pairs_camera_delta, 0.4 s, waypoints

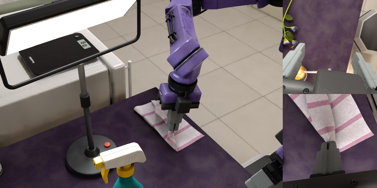R 83 81 897, -10 78 61, 98 -4 21, 3. L 238 141 606, -19 54 82, 83 -35 43, 94. Camera 1448, 0 -77 -63

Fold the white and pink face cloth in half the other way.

R: position x=+34 y=-1 z=+6 rotation rx=+0.5 ry=-8.6 rz=-8.0 grip=+3 | L: position x=+0 y=+0 z=+0
